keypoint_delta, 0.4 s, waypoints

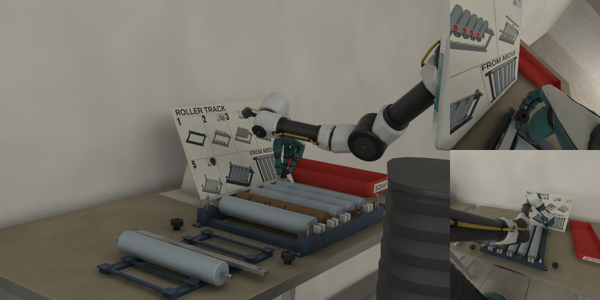R 197 441 1981, 1 100 0, 57 0 82, 22, tips 17 27 124, 24 64 125, 4 63 125, -10 42 56, -22 42 51. Base. Camera 532, 1 19 98, 100 -5 0

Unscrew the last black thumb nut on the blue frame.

R501500499516500509483500492t500539483i497479492m501482491r500501499l500500501 B500500500
